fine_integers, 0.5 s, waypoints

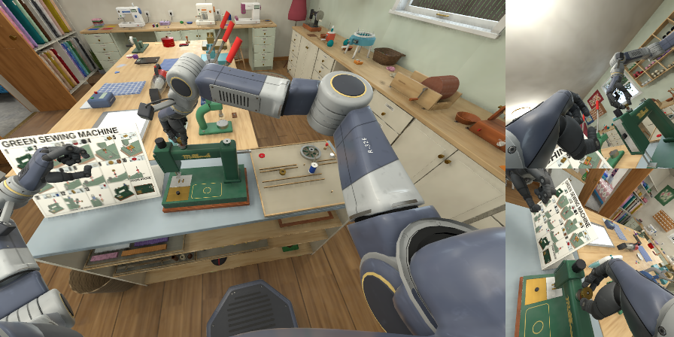R 567 132 271, 0 0 -100, 72 70 0, 17, tips 15 27 124, 25 59 126, 6 61 125, -10 42 56, -22 42 51. L 515 364 273, 46 -79 -41, -23 34 -91, 12, tips 17 -28 106, 17 -66 108, 6 -43 74, -10 -40 66, -21 -39 59. Base. Head -11 50. Camera 110 -13 622, 63 -13 -77, -20 -98 0
56726,13210,27097,12204,28913,17,1743,1473,2729,12412,2486,5858,12596,605,6087,12493,-1046,4241,5580,-2180,4171,5089,51507,36434,27275,-6628,23373,-15253,1181,1744,-2781,10606,1747,-6585,10784,636,-4339,7383,-978,-4038,6618,-2136,-3930,5922,0,0,0,-1998,8688

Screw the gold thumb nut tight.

56793,13253,27107,17238,26250,-22,192,1788,4278,11995,2229,4821,12219,584,5310,12160,-1025,4217,5595,-2120,4112,5112,51509,36418,27265,-6627,23382,-15243,1180,1704,-2767,10605,1748,-6577,10777,634,-4392,7312,-978,-4040,6630,-2120,-3926,5859,-1,4,2,-1991,8687
